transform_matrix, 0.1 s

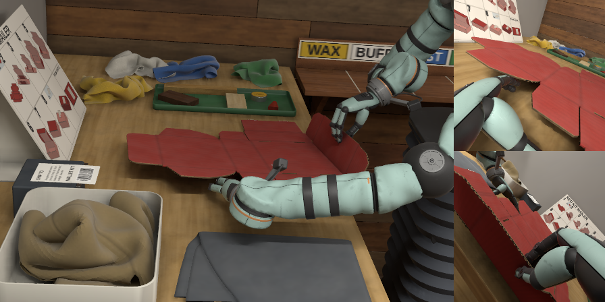R 337 -17 81, 26 11 -96, 92 28 28, 0, tips 15 33 104, 17 43 104, 7 42 105. L 532 168 24, -48 -73 -49, -85 52 4, 81, tips 13 31 89, 18 -110 90, 4 -110 91. Base. Camera 615 1386 645, -2 -92 -40, -100 -1 7
right matrix: -0.303 0.916 0.262 0.337 0.953 0.285 0.107 -0.017 0.024 0.283 -0.959 0.081; gripper: 0.000; thumb: 0.015 0.033 0.104; index: 0.017 0.043 0.104; middle: 0.007 0.042 0.105
left matrix: -0.227 -0.850 -0.475 0.532 -0.442 0.525 -0.728 0.168 0.868 0.045 -0.495 0.024; gripper: 0.081; thumb: 0.013 0.031 0.089; index: 0.018 -0.110 0.090; middle: 0.004 -0.110 0.091
base: 0.000 0.000 0.000

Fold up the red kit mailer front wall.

right matrix: -0.295 0.910 0.291 0.334 0.955 0.280 0.094 -0.018 0.005 0.306 -0.952 0.060; thumb: 0.016 0.060 0.089; index: 0.016 0.029 0.097; middle: 0.004 0.030 0.098
left matrix: -0.228 -0.850 -0.475 0.532 -0.442 0.525 -0.728 0.168 0.868 0.044 -0.495 0.024; middle: 0.004 -0.111 0.090
